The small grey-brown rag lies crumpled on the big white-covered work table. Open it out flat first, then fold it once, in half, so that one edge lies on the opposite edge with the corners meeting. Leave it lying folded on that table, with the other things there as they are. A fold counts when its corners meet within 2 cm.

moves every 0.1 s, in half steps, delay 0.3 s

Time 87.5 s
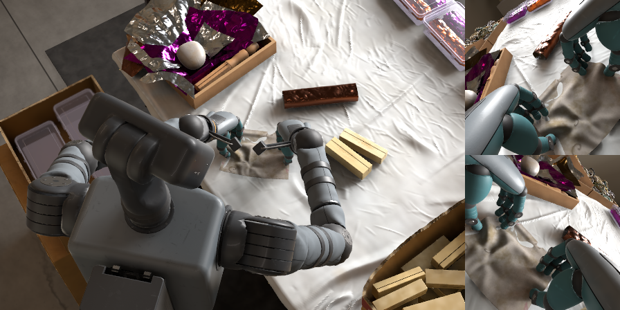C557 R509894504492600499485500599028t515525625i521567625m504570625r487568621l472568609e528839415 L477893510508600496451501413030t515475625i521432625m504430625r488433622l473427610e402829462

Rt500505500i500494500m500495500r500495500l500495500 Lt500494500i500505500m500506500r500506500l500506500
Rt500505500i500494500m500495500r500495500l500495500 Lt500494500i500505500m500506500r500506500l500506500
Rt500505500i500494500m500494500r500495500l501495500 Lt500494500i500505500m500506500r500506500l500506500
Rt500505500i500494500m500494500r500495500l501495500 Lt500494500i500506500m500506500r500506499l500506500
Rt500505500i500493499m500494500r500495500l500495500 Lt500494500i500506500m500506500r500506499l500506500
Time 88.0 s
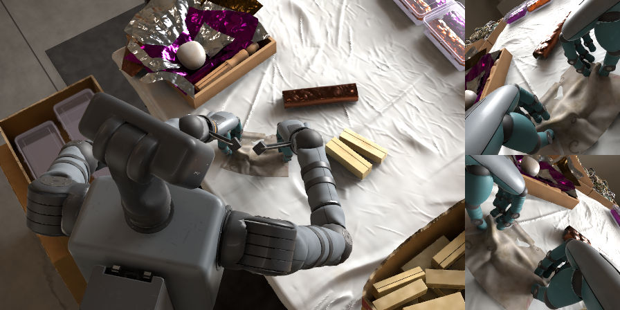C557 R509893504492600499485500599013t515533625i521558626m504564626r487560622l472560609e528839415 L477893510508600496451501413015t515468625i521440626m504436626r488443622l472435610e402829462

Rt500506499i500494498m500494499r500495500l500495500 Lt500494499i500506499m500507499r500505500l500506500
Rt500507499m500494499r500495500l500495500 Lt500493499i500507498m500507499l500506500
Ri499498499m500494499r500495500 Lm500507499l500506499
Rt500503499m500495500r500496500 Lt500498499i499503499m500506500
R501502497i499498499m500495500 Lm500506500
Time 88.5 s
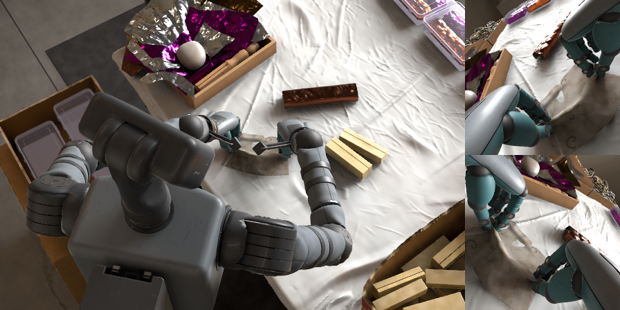C557 R509893504492600499484500599002t515538625i522551626m504557626r487552622l472552609e528839415 L477893510509600496451501413001t515461625i521447626m504443626r488452622l472445610e402829462

Rm500495500 Lt500494498i499504499m500501499
Rt500504499m500499499 Lt501488497i499506498m500501498
Rt501508498i499495499m500499499 Lt501485495i499508497m500502498
Rt501513496i499493498m500498498
Ri499492497
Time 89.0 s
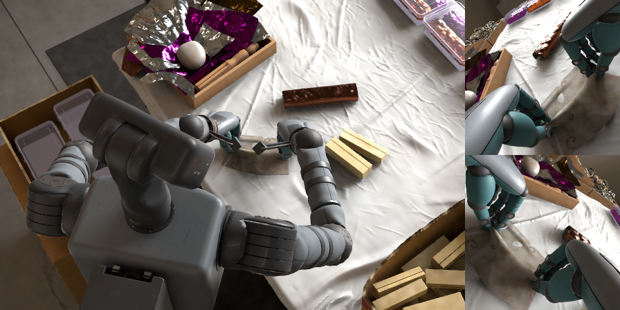C557 R509893504492600499485500599000t515539625i521552626m504551626r487547622l472549609e528839415 L477893510509600496451501413000t515461625i521447626m504449626r488453622l472451609e402828462

Rt502513496m500497499
hold
R501500497 L494500499
R502490496 L494492499
R503476498 L494478499
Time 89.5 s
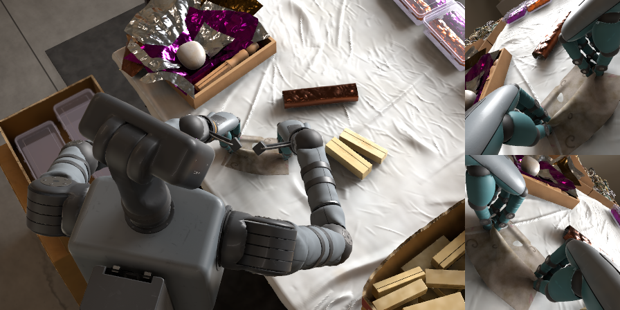C557 R509894504492600499485500599000t515540625i521553626m504551625r487547622l472549609e528839415 L477893510508600496451500413000t514459625i521446626m504448625r488453622l472451609e402829462

R502454496499500503500 L496456498497500499500
R503442493494500506500 L496442493493502497500
R504444488485498514500 L494444487484504494500
R502450484479496519500 L493452486475506490500e480466520
R502460484482496517500 L494464487475508490500e486472519
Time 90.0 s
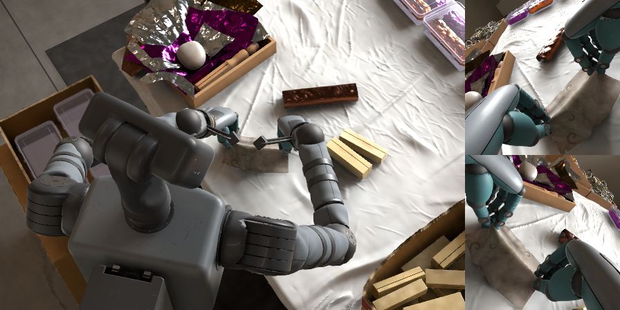C557 R509887503490600498485501599000t515541625i521553626m504551626r487547622l472549609e530838415 L476887509509599494451499413000t514459625i521446626m504448625r488453622l472451609e400827463

R501472487487498513500 L495474492481506493500
R500486493493500507500 L497486492
R502494496497500502500 L498494497497500499500
hold
hold
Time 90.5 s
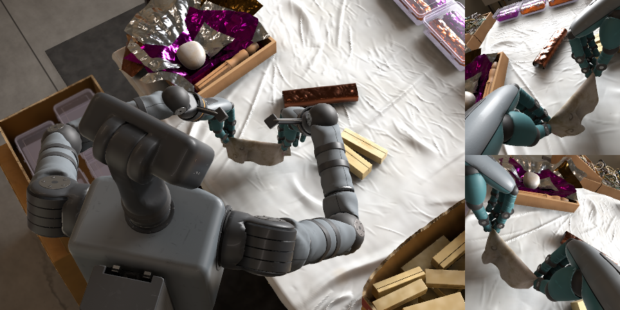C557 R509876499477596483481513597000t515541625i521553626m504551626r487547622l472549609e534834418 L475876506515596476446487417000t514459625i521446626m504448625r488453622l472451609e395821467

hold
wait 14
R502500503503500493500 L501502502506500506500
R502502511506500487500 L504504509509500511500
R502508521508500480500 L507508517514500515500
R504514528512502478500 L508514526520498516500
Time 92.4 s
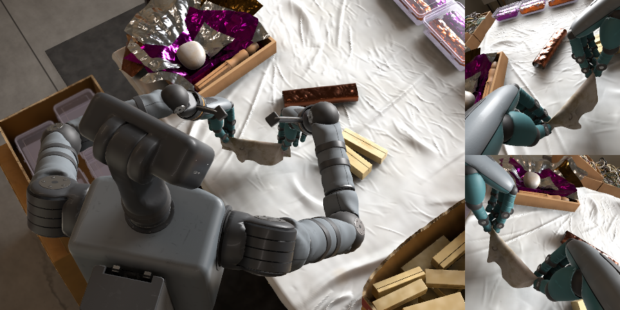C557 R509876499477596482481514597000t515541625i521553626m504551626r487547622l472549609e534833419 L475876506515596475446487417000t514459625i521446626m504448625r488453622l472451609e394820467

R507524536515502486500 L508524538520498508500
R511532543516502495500 L507532543516498499500
R511536546516502502500t501512496 L508538545513498494500
R511536546516502502500 L508538545513498491500
R514536546516502502500 L506536546514498493500
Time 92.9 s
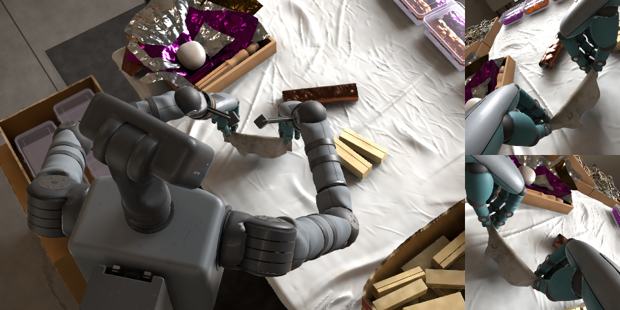C557 R510879506491599491484508598000t515541625i521553626m504551626r487547622l472549609e531834422 L477879513505599488448493415000t514459625i521446626m504448625r488453622l472451609e401821468

R512534544516502502500 L507534543513500494500
R510526534 L507528536508500495500
R507516522507500500500 L504518524505498497500
R504508509 L500506512
R503502501 L500500500503500501500
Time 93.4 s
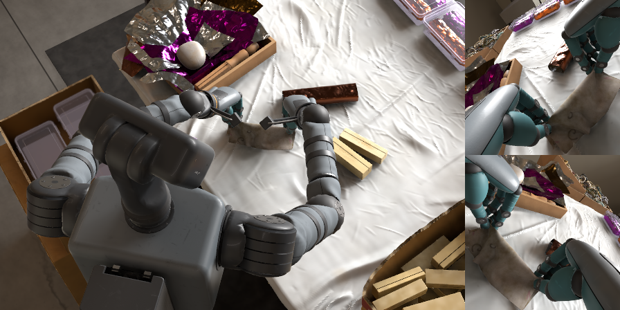C557 R513890520489599504485494599000t515541625i521553626m504551626r487547622l472549609e524833429 L479890526512599500449506414000t515459625i521446626m504448625r488453622l472451609e410823467

hold
L498500497
hold
hold
hold
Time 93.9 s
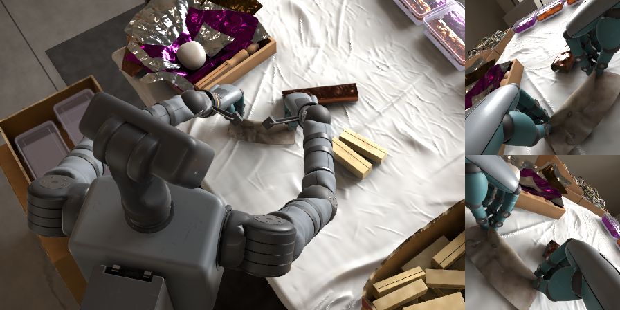C557 R514892524489599507485491599000t515541625i521553626m504551626r487547622l472549609e522831432 L480892530513599502449508414000t515459625i521446626m504448626r488453622l472451609e414823466

Rt501506497i500496498m500501499r500504500l499504501 Lt501493497i500504498m501499499r499495500l500496501
Rt501496499i500505500m500508500r500511501l499510501 Lt501504499i500495499m500493499r499488500l499490501
Rt500489500i500511500m500512500r500515501l499516501 Lt500511500i500490499m500489500r500484500l500485500
Rt500488500i499511499m500511500r501509499l500514500 Lt500513500i500490499m500490500l501487500
Ri500506499r500508499l501507499 Lt500509500i500494500r501493500l501493500
Rt500497500l501503499 Lt500503500m500498500r500497500l501497500
hold
